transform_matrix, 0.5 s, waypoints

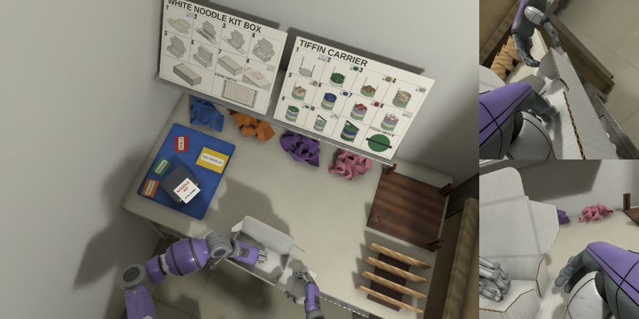R 481 -48 845, 6 72 -69, 99 3 11, 56, tips 15 11 125, 21 82 126, 4 82 125, -12 83 122. L 497 143 815, 24 2 -97, -18 98 -2, 96, tips 14 10 124, 20 -101 126, 4 -104 126, -13 -104 122. Base. Camera 276 47 2332, 33 20 -92, 50 -86 -1
right matrix: -0.098 0.994 0.056 0.481 0.689 0.027 0.724 -0.048 0.718 0.109 -0.687 0.845; gripper: 0.056; thumb: 0.015 0.011 0.125; index: 0.021 0.082 0.126; middle: 0.004 0.082 0.125; ring: -0.012 0.083 0.122
left matrix: -0.955 -0.182 0.235 0.497 -0.181 0.983 0.024 0.143 -0.236 -0.020 -0.972 0.815; gripper: 0.096; thumb: 0.014 0.010 0.124; index: 0.020 -0.101 0.126; middle: 0.004 -0.104 0.126; ring: -0.013 -0.104 0.122
base: 0.000 0.000 0.000

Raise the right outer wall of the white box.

right matrix: -0.166 0.971 0.173 0.447 0.813 0.035 0.581 -0.072 0.558 0.237 -0.796 0.857; ring: -0.012 0.084 0.122
left matrix: -0.960 -0.174 0.221 0.494 -0.171 0.985 0.031 0.144 -0.223 -0.008 -0.975 0.798; thumb: 0.015 0.008 0.124; index: 0.021 -0.102 0.126; ring: -0.013 -0.105 0.122
